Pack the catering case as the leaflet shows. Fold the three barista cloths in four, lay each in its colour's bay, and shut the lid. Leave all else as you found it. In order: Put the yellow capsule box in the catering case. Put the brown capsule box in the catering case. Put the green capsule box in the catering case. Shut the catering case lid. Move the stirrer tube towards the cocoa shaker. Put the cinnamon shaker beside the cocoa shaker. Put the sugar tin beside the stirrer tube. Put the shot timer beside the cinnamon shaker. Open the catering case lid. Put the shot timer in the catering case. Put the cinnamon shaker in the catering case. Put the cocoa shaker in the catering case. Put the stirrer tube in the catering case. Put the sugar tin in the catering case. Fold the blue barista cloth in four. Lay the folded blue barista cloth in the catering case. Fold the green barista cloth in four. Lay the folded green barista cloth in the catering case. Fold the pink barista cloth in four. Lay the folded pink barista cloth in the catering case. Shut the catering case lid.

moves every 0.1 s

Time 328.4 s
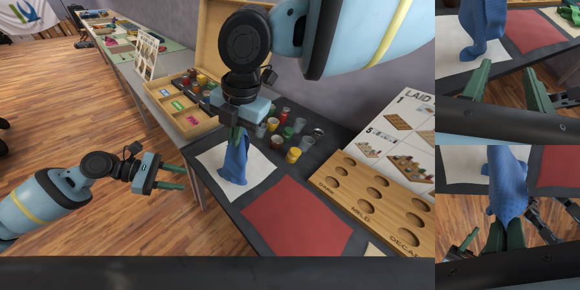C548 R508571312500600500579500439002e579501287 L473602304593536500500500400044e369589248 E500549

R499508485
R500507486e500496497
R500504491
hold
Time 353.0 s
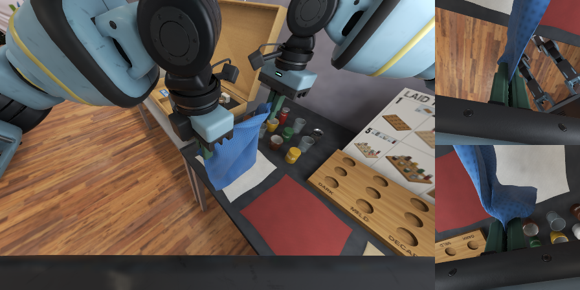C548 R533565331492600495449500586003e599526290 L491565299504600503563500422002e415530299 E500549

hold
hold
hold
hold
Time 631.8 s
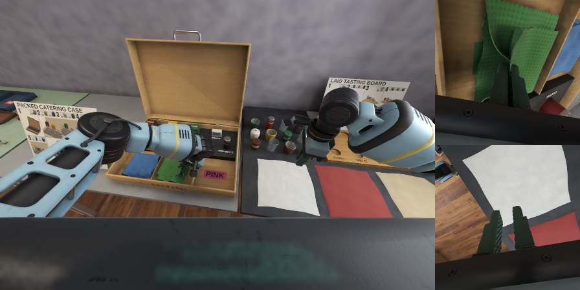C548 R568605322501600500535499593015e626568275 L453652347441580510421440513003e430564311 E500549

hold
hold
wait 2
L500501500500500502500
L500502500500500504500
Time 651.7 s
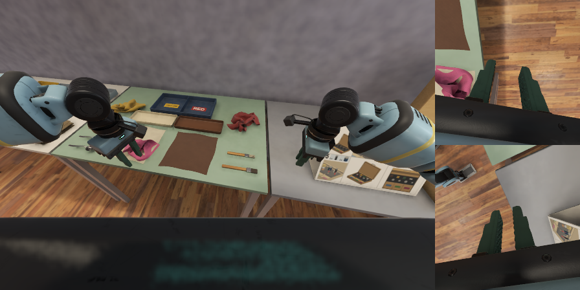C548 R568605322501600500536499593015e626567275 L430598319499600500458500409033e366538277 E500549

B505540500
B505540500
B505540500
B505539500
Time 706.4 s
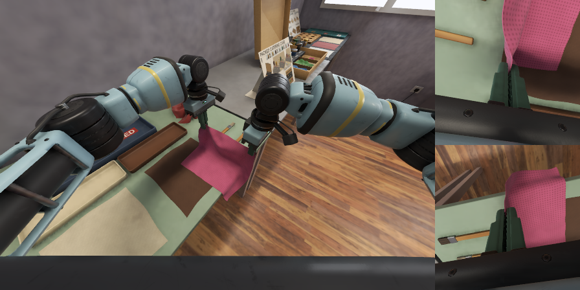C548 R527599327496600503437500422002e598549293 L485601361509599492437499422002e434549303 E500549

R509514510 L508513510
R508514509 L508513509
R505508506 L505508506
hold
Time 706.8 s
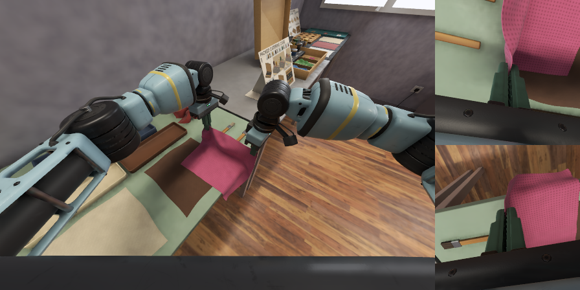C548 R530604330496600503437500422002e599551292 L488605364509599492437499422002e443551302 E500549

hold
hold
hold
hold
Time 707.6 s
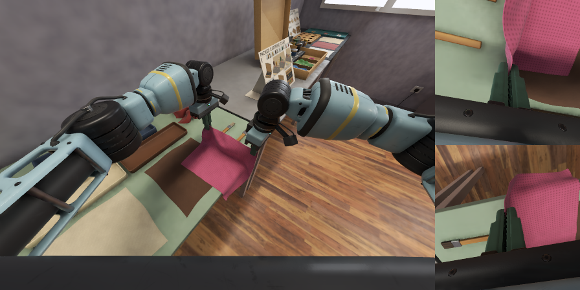C548 R530604331496600503437500422002e600551292 L488605364509599492438500422002e444550302 E500549

hold
hold
R496501494503500498500 L497500495503500498500
R493502489505500496500 L494501490505499496500
R490502487506500495500 L489502486506499495500
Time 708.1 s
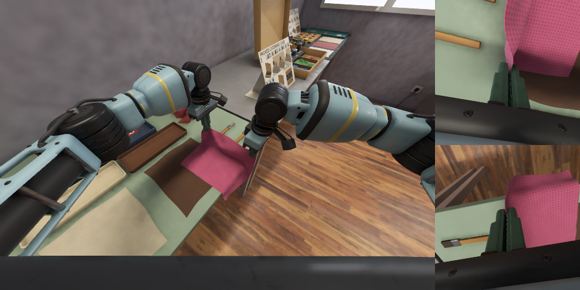C548 R528604328499600507437505422002e599551292 L487605362512599496438505422002e434552302 E500549

R490501487507499495500 L490502485507500494500
R491501486507499495500 L490502485506500494500
R492501487507500495500 L490501486506500495500
R492502487507500494500 L490502486507500495500
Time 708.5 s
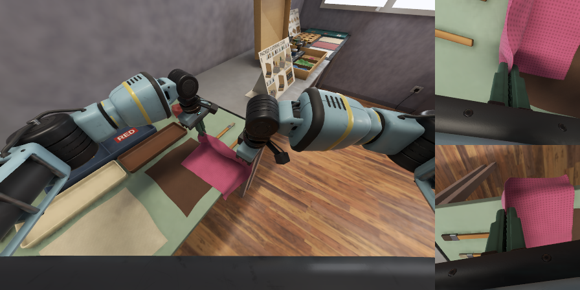C548 R525605323506599516439516423002e596550294 L483605357519598505439516422002e415557300 E500549

R492504487507499494500 L490503487507499494500
R492506488507499494500 L491506487507499494500
R492509489507500494500 L492508488507500494500
R492510489508499494500e483500507 L493510488507500494500
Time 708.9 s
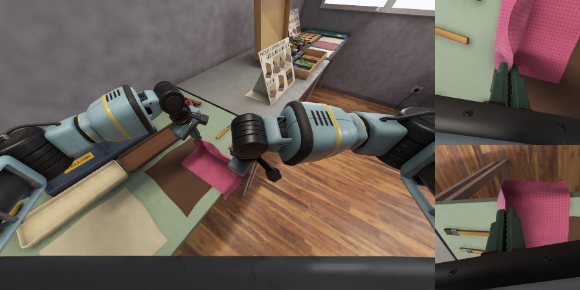C548 R521607317515595528442531425002e589551297 L479608350528594518442532425002e401562294 E500549

R493510489508499494500 L493511488507499494500
R493510489508500494500 L493512488507499494500
R493510488508500494500e479500506 L493511489508500494500
R493511488507499494500e476493506 L493512489508500494500
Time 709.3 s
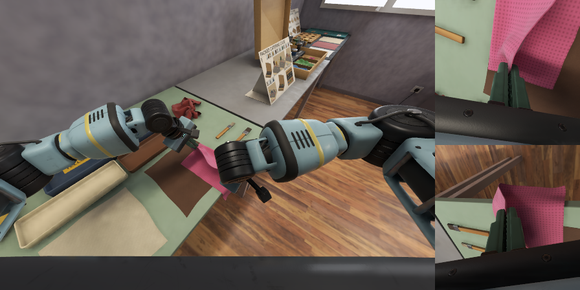C548 R518612312523589540446546429002e580551299 L475612345536589529446545429002e391567287 E500549

R493512490507499495500e474489506 L493512490507500494500
R494513492506499495500e474491505 L494514491506500495500
R496515492505500496500e477498504 L495515492505500496500
R497515494505500497500e481505502 L495515493505499496500
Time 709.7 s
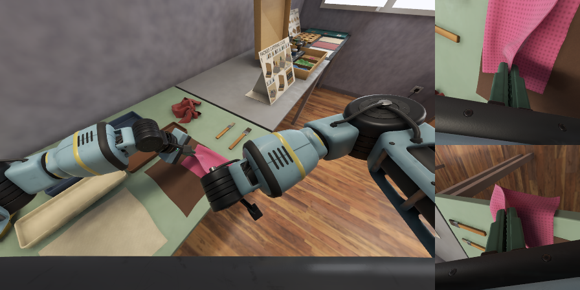C548 R515617308529583548450556434002e570548302 L473618341543582537450556434002e384571280 E500549

R497516494504500496500e480505501 L495516493505499496500
R496515494504500496500e476499501 L496514494505500496500
R495516493505499497500e476502500 L496516494505500497500
R497511495504499498500e485505500 L498512495503500498500
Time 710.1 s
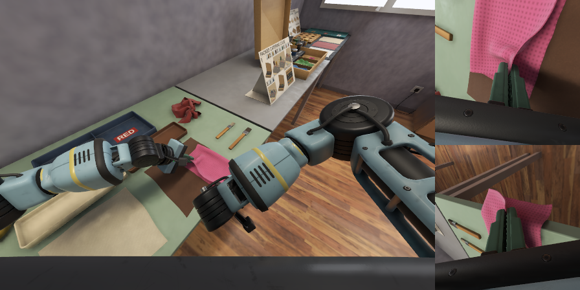C548 R513624305533577554454563438002e560549302 L471625338547577543454563438002e380576274 E500549

Re494502500
hold
hold
hold
hold
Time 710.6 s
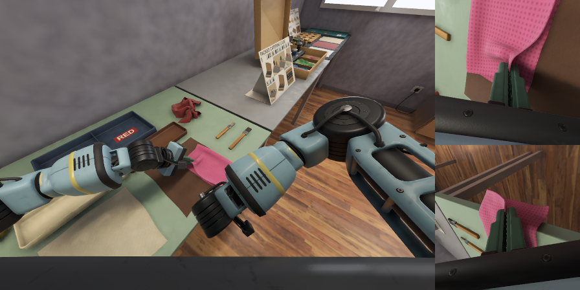C548 R513625305533577555454564438002e559549302 L471626337548576544454564438002e379577273 E500549

R501501498 L499501500
R501501497 L498501501
R501501496 L498501501
R502501496 L498501501
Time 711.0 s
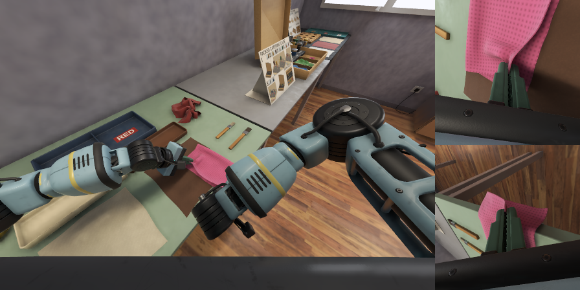C548 R513625303533577555454564438002e559550302 L470626338548576544455564438002e379577273 E500549

R502502496 L498501500
R502502497 L498501500
L499501500
hold
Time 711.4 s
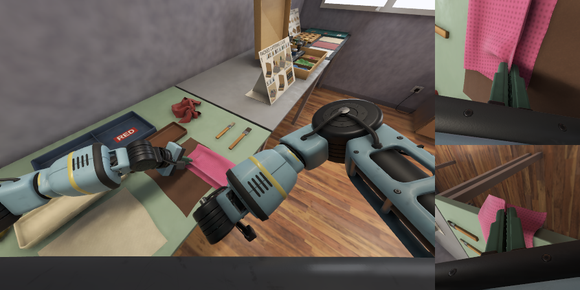C548 R514626302533577555454564438002e559550302 L469626338548576544455564438002e378577272 E500549

hold
hold
R500499499500500500514 L500500500501500500506
R500499499500500500510 L499500500501500500510
R500499500
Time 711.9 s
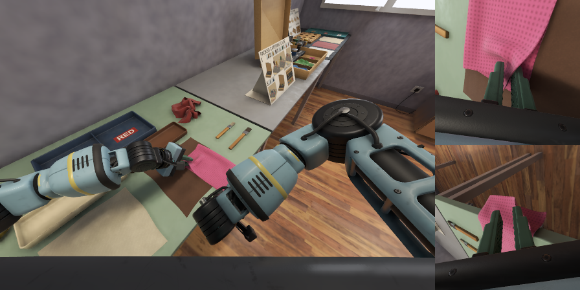C548 R514626302533577555454564438015e559550302 L469627338548576545454565439011e378577272 E500549

R500499500 L500500499
L501500499
hold
hold
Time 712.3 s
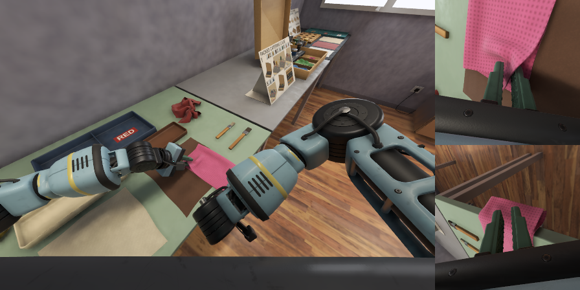C548 R514625302533577555454564438012e559550302 L469627337548576545454565439012e378577272 E500549

hold
R500499499500500500504 L499499500
R498495496e493491500 L497495497
R495490494e487483500 L494490494499500500505
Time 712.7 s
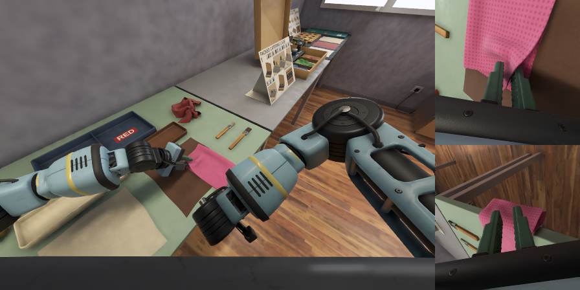C548 R514625301533577555454564438016e557549302 L469626337548576545454565439012e377576271 E500549

R494488492e488484500 L493488493
R495489492e489486499 L493488493
R496489492e489487499 L493488493
R496489491e488484498 L493488494e492491495
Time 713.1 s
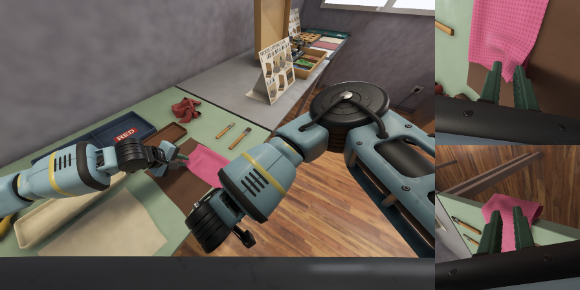C548 R512619298533577555454564438016e552542302 L466620334548576544455564438017e374573269 E500549

R495488491e486480497 L493489494e492490495
R495488492e486478496 L494488494
R498494494e491488497 L495495495499500500503
hold
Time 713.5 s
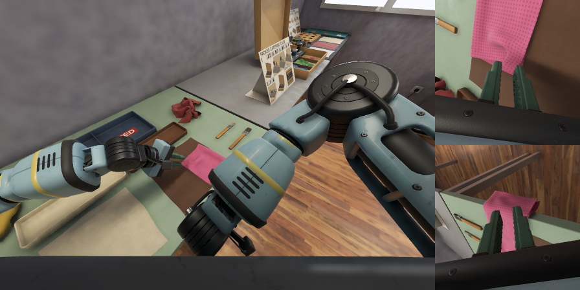C548 R510616295533576555455564438016e547534301 L463617332548576544455564438017e371570267 E500549

hold
L501500500500500500495
hold
hold
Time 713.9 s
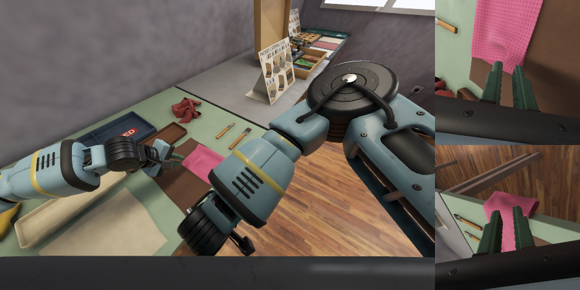C548 R510616295533577555454564438016e547535301 L463617331548576544455564438015e371570267 E500549

hold
R500498500 L500497501
R500491501501500500500e499492498 L500490501501500500500e502499497
R500482501e500482495 L500480501e503493494
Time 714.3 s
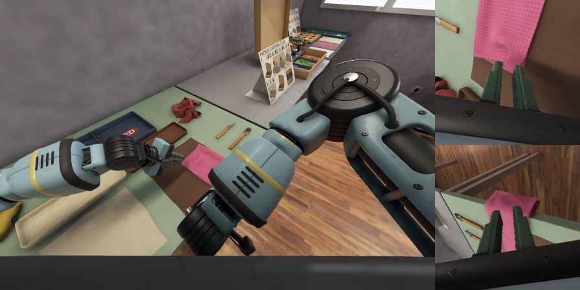C548 R510615295533576555454564438016e548533300 L463616332548576544455564438015e371570267 E500549

R499475501501500500500e502474493 L500473501501500500500e504485493
R500471501501500500500e503470492 L501470501e504481494
R500473501e503471491 L500473500501500500500e504480494
R500478500e502474490 L500478500e504480493
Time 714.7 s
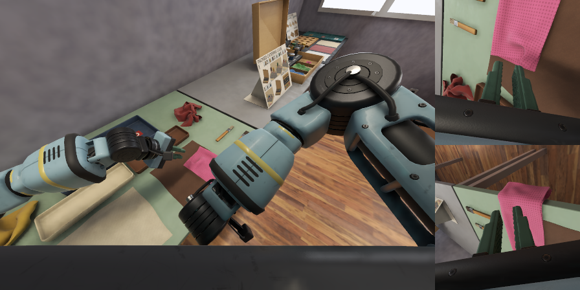C548 R510614302534575557455566440016e549533303 L463614339548575546455565439015e373574271 E500549

R500480500e501474489 L500480500e505480493
R500479500500500500500e502474488 L500479500e505479493
R500481499e502476487 L500482499e505481492
R500484499e503478486 L500485499e507484491
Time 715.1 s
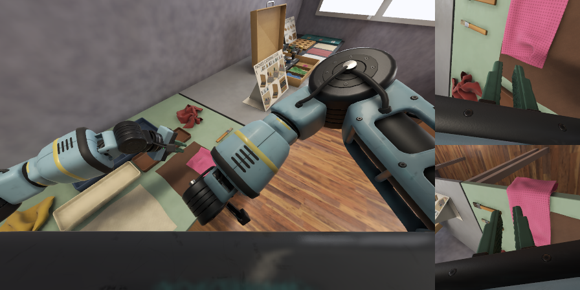C548 R510615309534575557455566440016e550531306 L463615346548575546455566440015e375575275 E500549

R500491498498500500500e503484485 L500493498498500500500e509487489
R500500498e503494489 L500503498e508494491
R500504499498500500500 L500507498498500500500e504501496
R500504499
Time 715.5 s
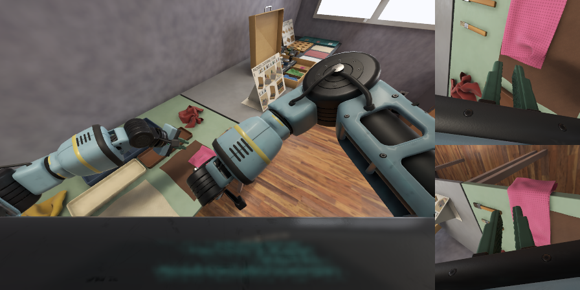C548 R510620319534576555455565439016e550535311 L463621356548576544455564438015e378580282 E500549

hold
hold
R501500501500506505504 L497495498499497501500
R501502502499512509500 L494493496497495501500
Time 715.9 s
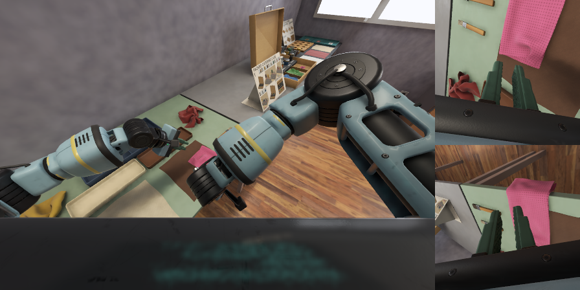C548 R510620318534577554453564439017e552535311 L463621354547577544455564437015e378579281 E500549

R501502502498513510500 L493491495497495501500
R502502502498513510500 L493491494497495501500
R501502503499514510500 L494492494496495502500
R501502503499514510504 L494492494496496502500
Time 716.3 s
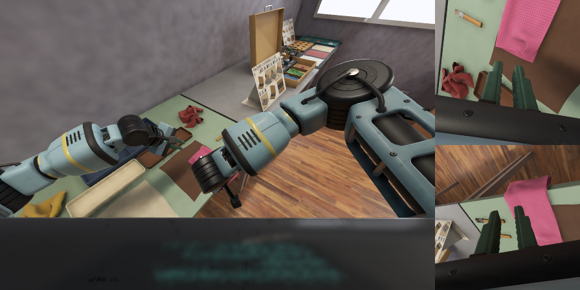C548 R511621319532583546433554449020e558538312 L460618352542579543459560431015e376577281 E500549

R502503503498513510500 L494492494496496501500
R501502503498513510500 L493492493496495501500
R501502503498514510500 L493491494496495502500
R501502503498514510504 L494491494497495502500
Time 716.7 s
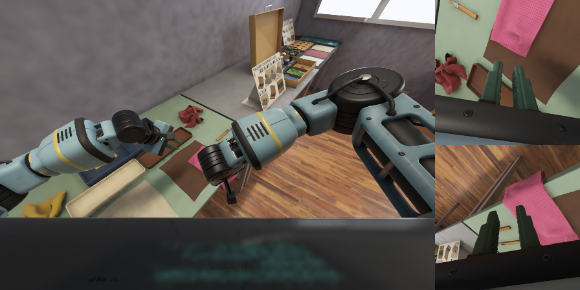C548 R511623320527589537416541464024e565541312 L457614349538583541463554425015e375575280 E500549

R501503503498513510500 L494491494497495501500
R500502503499513510500 L493492494496495501500
R500502503499513510500 L493492493496495502500
R501502503498513510504 L494492493496495502500
